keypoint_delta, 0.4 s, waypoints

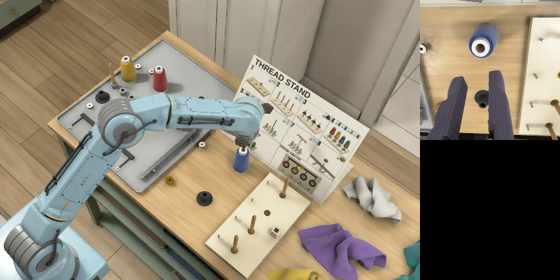R 138 1277 812, 11 97 21, 87 0 -49, 24. Base. Camera 1464, 2 84 54, 100 -2 0

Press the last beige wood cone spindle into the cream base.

R395498589472500489483500524 B500500500
